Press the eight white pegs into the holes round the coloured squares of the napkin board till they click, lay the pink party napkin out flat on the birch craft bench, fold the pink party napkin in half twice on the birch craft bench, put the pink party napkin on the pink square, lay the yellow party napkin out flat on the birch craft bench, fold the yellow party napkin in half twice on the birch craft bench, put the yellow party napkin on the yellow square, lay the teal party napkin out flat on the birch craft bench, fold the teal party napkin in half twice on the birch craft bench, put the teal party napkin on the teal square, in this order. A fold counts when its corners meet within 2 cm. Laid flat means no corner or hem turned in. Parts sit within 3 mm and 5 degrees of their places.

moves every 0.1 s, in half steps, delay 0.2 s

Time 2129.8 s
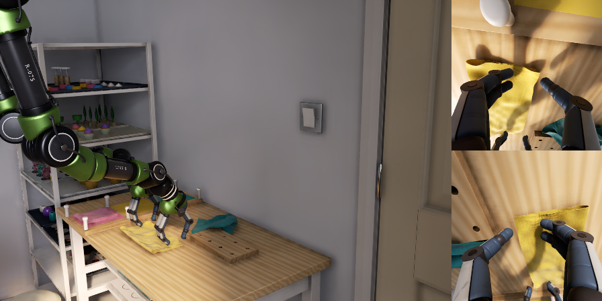C512 R455643590498600505414501449045t500468646i512530646m488530646e392551517 L425643632505600496576499565044t500531645i512470647m488470647e335550597

R500498500
hold
L498498500500498500500
hold
hold
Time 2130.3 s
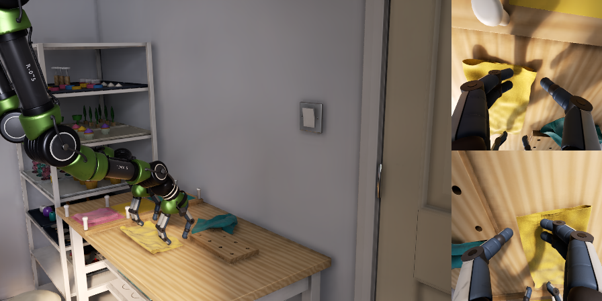C512 R456643591498600505414501449045t500468646i512530646m488530646e393551518 L426643633505600496576498565044t500531645i512470647m488470647e336550597

hold
R496488497i500501500m500501500 L498488498t500504500i500495500m500496500
R493476493 L499476496t500512500i500487500m500488500
R491462486 L500464492t500520500i500479500m500480500
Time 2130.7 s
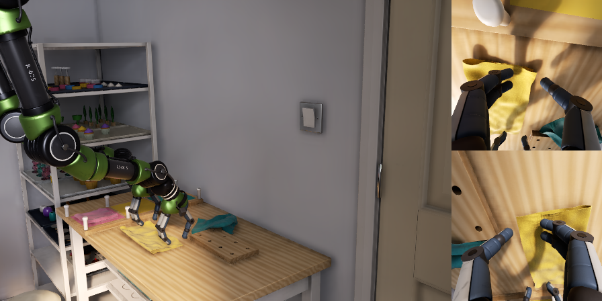C512 R456643591498600505414501449045t500468646i512530646m488530646e393551518 L426643633505600496576499566044t500531645i512470647m488470647e336550597

R485456481 L500460488500496500500t500525500i500474500m500474500
R479460473503500496500 L502466482500486500500t500528500i500472500m500473500
R470470466505500495500 L502478478500476502500i500479499m500479499
R463480462507502493500 L503490474500468502500t500512499i500488499
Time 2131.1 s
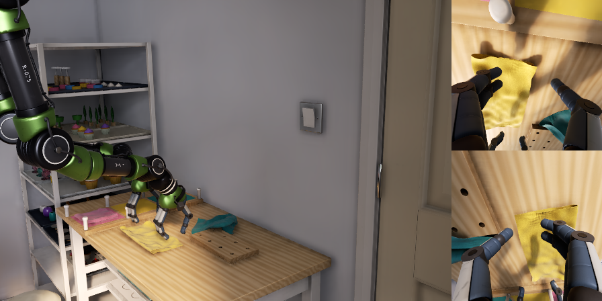C512 R455637589498600505414501449045t500468646i512531646m488531646e390552514 L426638632505600496575498567089t500554646i512447647m488447648e334550596

R459488461509504494500 L505496473502464502500
R455494459510504492500 L506498471502464502500
R455496459510504492500 L506500469502464502500t500501500
R454496456510502492500 L507500467502464502500
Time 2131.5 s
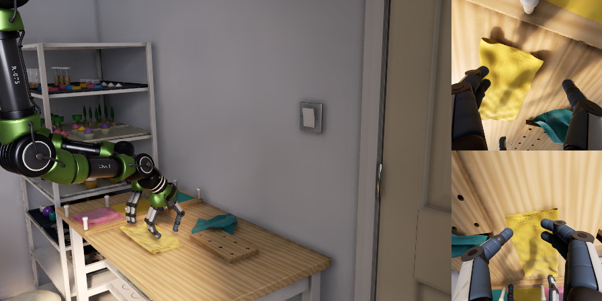C512 R449634583502600510413507450045t500468646i512531646m488531646e382553505 L427636628505600497562499579121t500570645i512431647m488431647e334550595

R453496458510502492500 L507500467500464502500
R453498458510502492500 L505500466500464502500
R453498458510504492500 L505500466500464502500
R455500459510504492500 L503502466502464502500
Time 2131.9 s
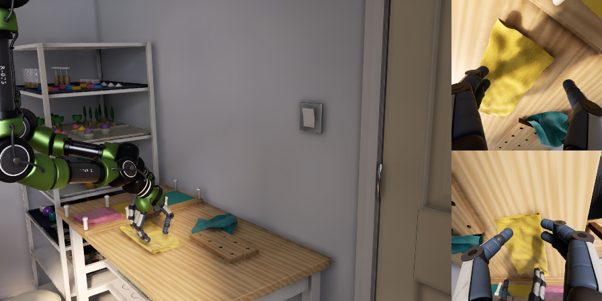C512 R442633576507599515413514452045t500468646i512531646m488531646e374553494 L428636622504600498544500590122t500570645i512431647m488431647e338550594

R455498459510504492500 L505502466502466502500
R455498459510502492500 L505500466500466502500
R455496459510502492500 L504500468500464502500
R457496461510502492500 L507500467500464502500
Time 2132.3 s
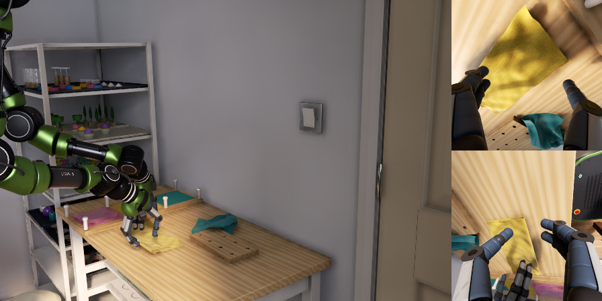C512 R434633569512597520413520455045t500468646i512531646m488531646e368551484 L429637617503600500524500597122t500570645i512431647m488431647e343548592

R456498463510502492500 L504500468500464502500
R457498461512504492500 L507498467500464502500
R455498459510504492500 L504500468499464504500
R453498458510504492500 L506500471499464504500
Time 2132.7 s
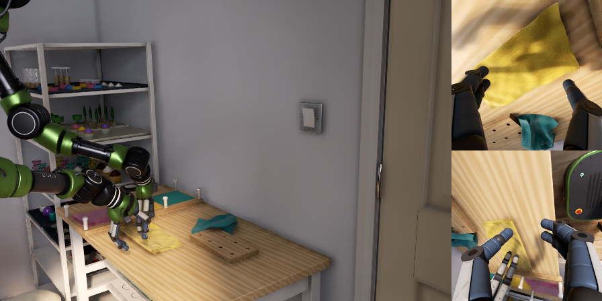C512 R428633562517595526413527458045t500468646i512531646m488531646e363548475 L430637611502600500503500600122t500570645i512431647m488431647e349546591

R453498458510502492500 L503504474500466502500
R453498458510502492500 L503512476500472502500
R457498461510504492500 L502520480500478502500
R462498468509504494500 L501524486
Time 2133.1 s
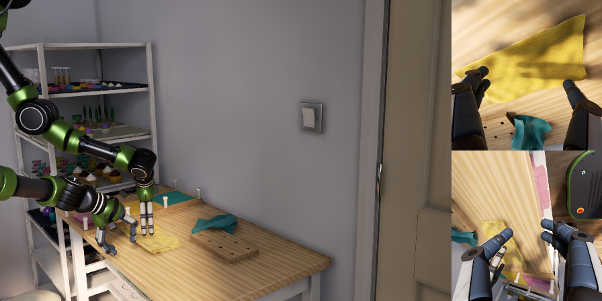C512 R420633555522593531414533461045t500468646i512531646m488531646e362544464 L431638606501600500483500599122t500570645i512431647m488431647e356542589

R470498476507502495500 L499524494
R481498484505500497500 L498518498500498500500
hold
hold
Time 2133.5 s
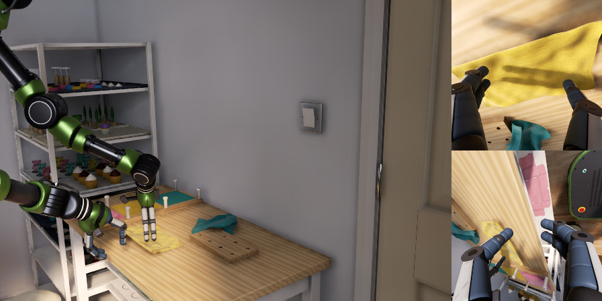C512 R415632550526590535415538464045t500468646i512531646m488531646e367541456 L432642604500600500476500597122t500570645i512431647m488431647e364538588

hold
hold
hold
R498502500
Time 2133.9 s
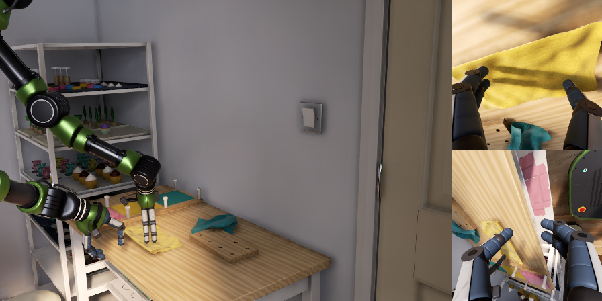C512 R414632549526590535415539464045t500468646i512531646m488531646e368540454 L432642604500600500475500597122t500570645i512431647m488431647e366537588

L498502502
R498504502 L498504502e500506500
R498506502 L498506502e498510500
R498508502 L496508501e496514499
R496510499 L496508499e498512500
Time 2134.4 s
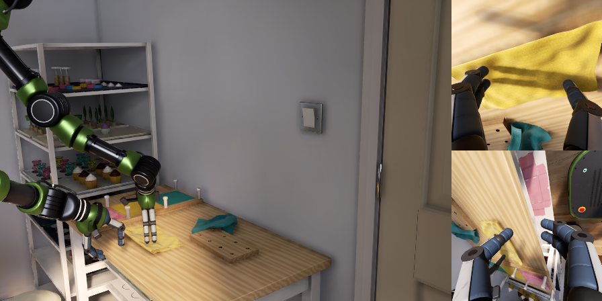C512 R414633549526590535415539464045t500468646i512531646m488531646e368540454 L432643604500600500475500597122t500570645i512431647m488431647e366537588

R496510499 L498508500e500510500
R496510499 L498508500e502510500
R498508500 L498508500e502510500
R498506502 L498508500e500508500
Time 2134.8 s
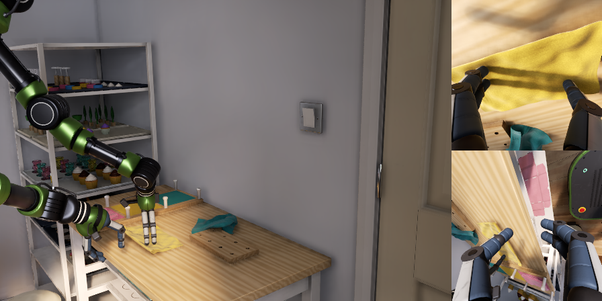C512 R414634549526590535415539464045t500468646i512531646m488531646e368542454 L432644604500600500475500597122t500570645i512431647m488431647e365539588

R498504502 Le500506500
hold
R498502500 L498500502
hold
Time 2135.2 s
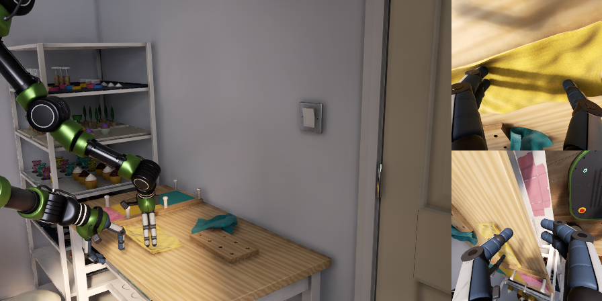C512 R414636549526590535415539464045t500468646i512531646m488531646e368544454 L432646604500600500475500597122t500570645i512431647m488431647e365541588

R498500500
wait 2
L498500500
hold
L498502500
hold
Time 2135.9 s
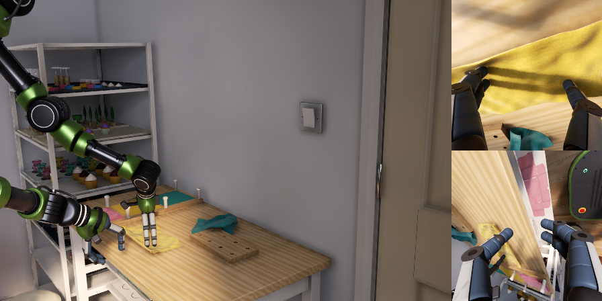C512 R414636549526590535415539464045t500468646i512531646m488531646e368544454 L432646604500600500475500597122t500570645i512431646m488431647e365541588

hold
hold
L496502501
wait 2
Lt500499501
Li500501501
L496504499
Lt500499500
hold
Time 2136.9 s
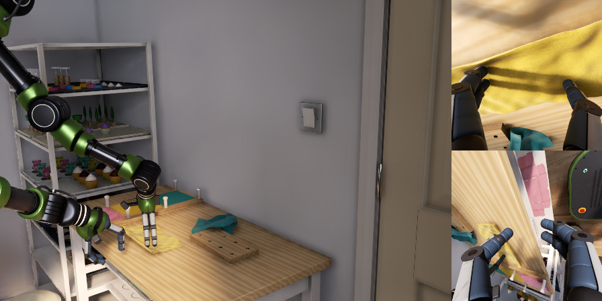C512 R414636549526590535415539464045t500468646i512531646m488531646e368544454 L432646604500600500475500597122t500570646i512431646m488431646e366540588

L496504501
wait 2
L494504499500502500500
L494502499500506500500
L493502496500510500500m500501500
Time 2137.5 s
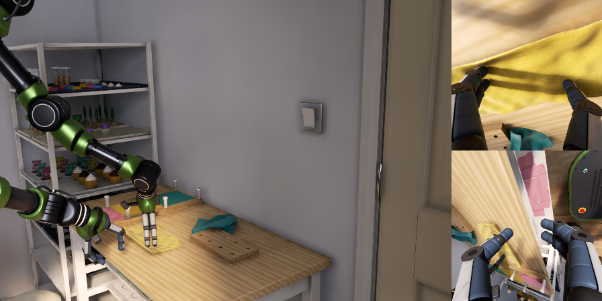C512 R414636549526590535415539464045t500468646i512531646m488531646e368544454 L432646604500600500475500597122t500570645i512431647m488431646e366540588

L491502496502516500500m500501501
L489502496500518500500t500498501
L487502495500520500500
L487504495500520500500i500502500
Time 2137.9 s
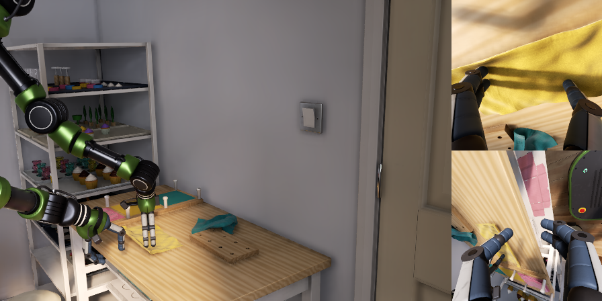C512 R414636549526590535415539464045t500468646i512531646m488531646e368544454 L432646604500600500481500598122t500570645i512431647m488431647e364542588

L489504494502520500500
L489504494500520500500
L489502496500522500500m500501500
L489504496500522500500
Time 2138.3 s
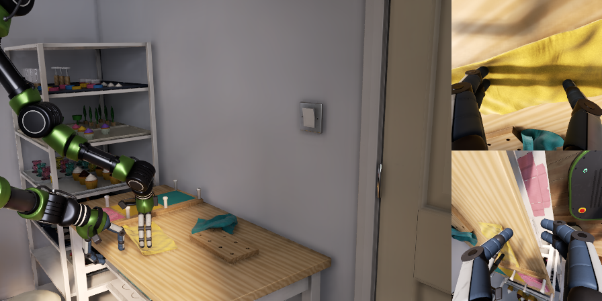C512 R414636549526590535415539464045t500468646i512531646m488531646e368544454 L431646603500600500492500600121t500570646i512432647m488431647e359545588

L491504496500522500500
L491504496500520500500
L491502494500520500500i500499500
L489504494500522500500m500500499
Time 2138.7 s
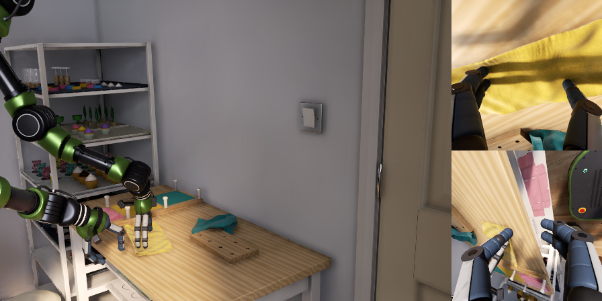C512 R414636549526590535415539464045t500468646i512531646m488531646e368544454 L430646602500600500504500600121t500570646i512432647m488432647e355547587

L489504494500522500500t500499500
L491504496500522500500m500499499
L491502496500520500500m500499500
L491502496500520500500i500501500
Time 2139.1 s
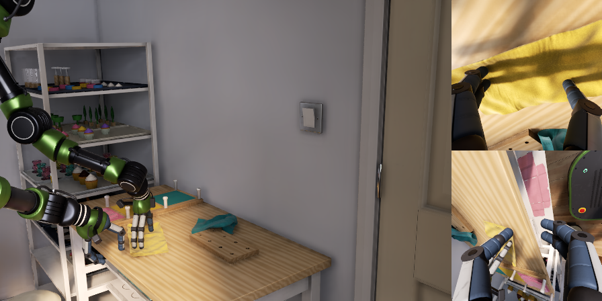C512 R414636549526590535415539464045t500468646i512531646m488531646e368544454 L429646601500600500516500599122t500570646i512431647m488432646e351549587

L493504496500520500500
L491504496500522500500
L492504498500522500500
L492504498500522500500
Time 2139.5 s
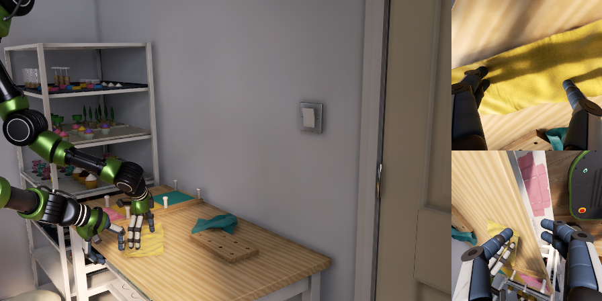C512 R414636549526590535415539464045t500468646i512531646m488531646e368544454 L428646601500600500527500596122t500570645i512431646m488431646e347550587

L492504498500520500500i500501501
L492504498500520500500
L492502498500520500500m500501501
L492504498500520500500
